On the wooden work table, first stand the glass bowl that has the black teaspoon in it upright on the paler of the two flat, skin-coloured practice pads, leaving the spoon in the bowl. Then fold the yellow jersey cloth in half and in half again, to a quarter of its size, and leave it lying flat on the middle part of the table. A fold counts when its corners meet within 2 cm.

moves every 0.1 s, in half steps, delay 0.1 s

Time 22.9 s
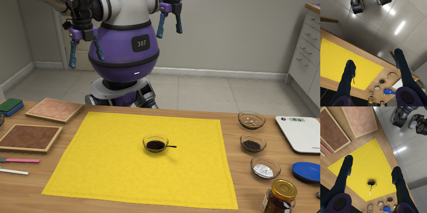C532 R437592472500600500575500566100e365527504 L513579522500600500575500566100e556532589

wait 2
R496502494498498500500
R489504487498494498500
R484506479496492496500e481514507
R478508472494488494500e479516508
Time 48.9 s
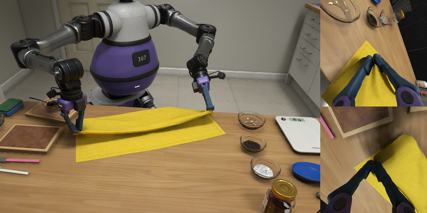C532 R433638428499600493559506580002e376590487 L555636464521553418482420443001e562597587

R511528467506508498500 L511530465497488510500
R511528467506508498500 L511528467495490510500
R510524473504508498500 L510522473495492508500
R508516481504506498500 L508516481498494506500
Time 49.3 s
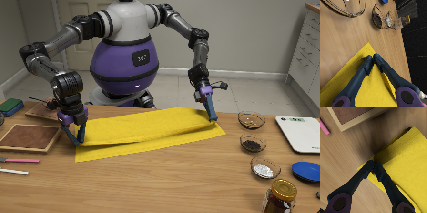C532 R436645420500600498565501576002e386593484 L558643456524553419494417444001e551601580

R503508490
hold
L500498500
hold
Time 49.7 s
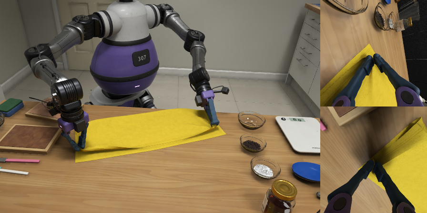C532 R437647418500600500567500574002e390594483 L559645454524553419498417445001e547602578

hold
L500500500
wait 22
R497488510496496502500 L500498502
R494474522494492502500 L498494506
R493460532492488501500 L497488510
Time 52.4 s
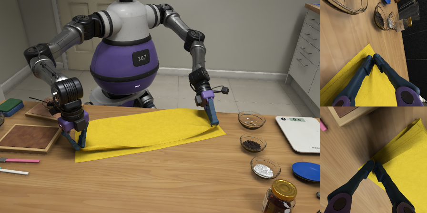C532 R436646419500600499566501575002e388593483 L559645454524553419498417445001e547602578

R493450540490484503500 L497488510
R490444545488484503500 L495488510
R488444545488484503500 L493486511
R491446543488482503500 L493484515
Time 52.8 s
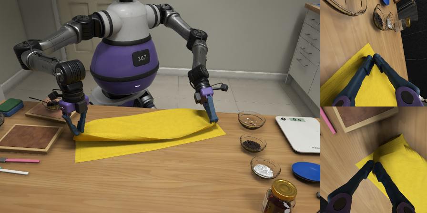C532 R435636427498599490557509582002e377590487 L558642456524553419498417445001e551602580

R491446543488482503500 L492480519
R490446545488484503500 L488470527
R490448547490484501500 L483460535e540476525
R492450548492484499500 L485464533
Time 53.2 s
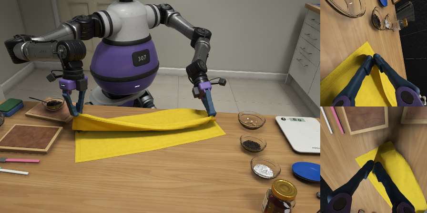C532 R432623437498598479546519587002e368587491 L556637461525553419498416445001e557600584

R492450548492484499500 L488472525
R492450550492484497500 L493484513
R492450550492484497500 L498492506
R492452550492484497500 L498496504
